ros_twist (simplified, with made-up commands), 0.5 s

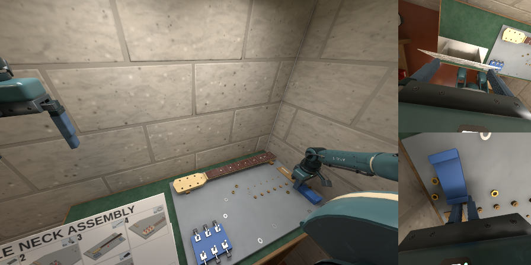R 318 -647 27, 0 0 -100, 1 100 0, 12. L 414 184 448, 0 0 -100, 0 -100 0, 110. Base. Head -22 32. Camera 112 -33 608, 79 -32 -53, -37 -93 0

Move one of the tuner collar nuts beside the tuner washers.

right_twist: {linear: {x: 0.003, y: 0.028, z: 0.101}, angular: {x: 0.00, y: 0.00, z: 0.00}}
right_gripper: {position: 0.008}
left_twist: {linear: {x: 0.000, y: 0.000, z: 0.000}, angular: {x: 0.00, y: 0.00, z: 0.00}}
left_gripper: {position: 0.110}
cmd_vel: {linear: {x: 0.000, y: 0.000}, angular: {z: 0.000}}
head: {pan: 0.00, tilt: 0.00}
